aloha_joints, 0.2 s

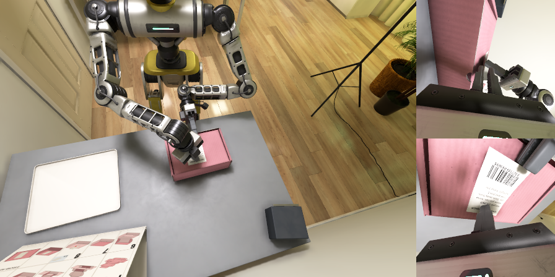R joints 65 -2 -68 61 64 -81 11, 507 99 95, 6 30 -95, -71 68 17, 0. L joints 31 30 -90 120 -46 -101 2, 399 102 100, 96 18 -20, 20 4 98, 10. Torso joints 393. Base. Camera 802 78 801, -47 10 -87, 9 99 6
[0.550, 0.516, -1.569, 2.096, -0.811, -1.761, 0.029, 0.09, 1.143, -0.039, -1.180, 1.066, 1.118, -1.406, 0.192, 0.00, 0.393, 0.000, 0.000, 0.000]

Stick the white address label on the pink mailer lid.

[0.524, 0.659, -1.551, 2.207, -0.824, -1.737, 0.044, 0.21, 1.140, -0.027, -1.180, 1.094, 1.117, -1.418, 0.208, 0.00, 0.393, 0.000, 0.000, 0.000]
